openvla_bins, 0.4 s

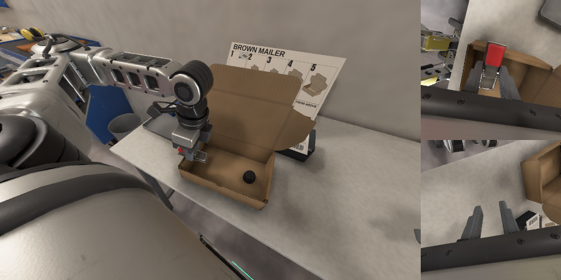R 352 165 218, -41 38 83, -73 -68 -5, 30. L -52 33 406, -10 64 76, 34 -70 63, 29. Base. Head 36 48. Camera 1283, 0 -67 -74

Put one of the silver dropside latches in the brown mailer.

128 128 128 128 128 128 70 154 143 125 129 133 135 44 128 128 128 128 128
